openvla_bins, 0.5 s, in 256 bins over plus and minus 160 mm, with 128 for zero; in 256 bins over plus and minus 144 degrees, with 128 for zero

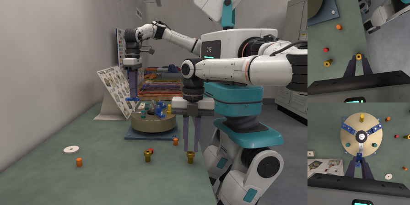R -92 -38 975, 0 97 25, -22 25 -94, 21. L 124 148 697, 1 97 25, 98 3 -18, 21. Base. Camera 1192, -1 -97 -24

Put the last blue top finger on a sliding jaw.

146 143 124 128 122 127 0 128 128 128 128 128 128 42 128 128 128
